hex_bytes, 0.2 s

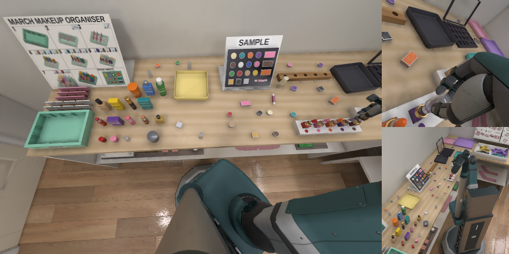R 694 494 243, 5 100 3, 82 -5 57, 13, tips 15 34 124, 22 62 125, 3 62 125. Base. Head 52 69. Camera 606, 0 93 36, 100 0 0

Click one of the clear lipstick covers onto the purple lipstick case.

7F77F980E800800800FE8800800800800800800800800800800800800800800
